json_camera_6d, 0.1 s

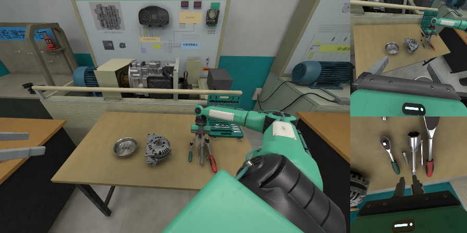R 148 170 821, -5 99 14, 100 6 -7, 21. L -391 72 360, 46 9 88, 85 23 -47, 110. Camera 734, 0 -79 -62
{"right": {"position": [0.148, 0.170, 0.821], "rotation": [0.081, -0.135, 0.988, 0.996, 0.058, -0.074], "gripper": 0.021}, "left": {"position": [-0.391, 0.072, 0.360], "rotation": [0.246, -0.969, -0.034, 0.852, 0.232, -0.469], "gripper": 0.110}}

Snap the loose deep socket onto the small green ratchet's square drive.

{"right": {"position": [0.148, 0.191, 0.837], "rotation": [0.082, -0.138, 0.987, 0.996, 0.058, -0.075], "gripper": 0.021}, "left": {"position": [-0.391, 0.071, 0.360], "rotation": [0.246, -0.969, -0.035, 0.852, 0.233, -0.469], "gripper": 0.110}}
